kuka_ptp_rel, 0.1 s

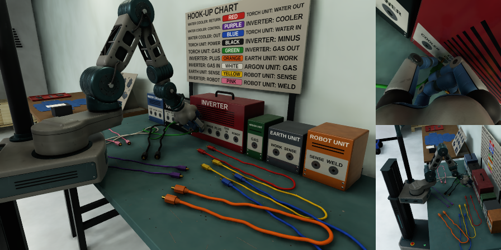R joints -36 18 26 141 2 -28 93, 595 221 60, 64 18 -75, 27 -96 -1, 11, tips 0 -14 157, -14 0 125, 0 16 157, 24 0 95. Torso joints 593. Base. Camera 138 -742 391, 37 88 -28, 92 -39 -2

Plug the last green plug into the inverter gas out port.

PTP_REL {A1 0.01, A2 -0.03, A3 0.06, A4 -0.28, A5 0.02, A6 0.20, A7 0.01}
GRIP(0.0)
